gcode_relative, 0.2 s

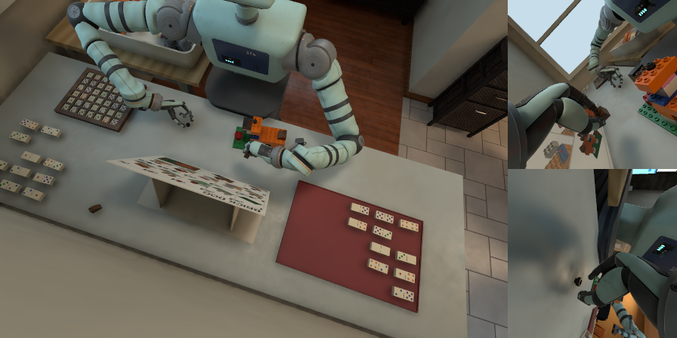R 322 -158 766, 35 66 -67, -87 49 2, 15, tips 13 20 105, 13 59 105, 5 36 62. L 421 119 869, -10 -42 -90, 1 91 -42, 4, tips 15 -27 104, 15 -50 105, 6 -38 53. Base. Camera 777 199 1597, -39 -6 -92, -30 95 6

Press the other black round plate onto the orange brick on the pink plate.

T1 G91 G1 X-0.6 Y-1.5 Z-5.1 A0.0 B0.0 C0.0 S10.0
T1 M100 (thumb) 0.1 0.6 -0.1
T1 M100 (index) 0.0 -1.5 -0.2
T2 G91 G1 X0.0 Y0.0 Z0.0 A0.0 B0.0 C0.0 S0.0
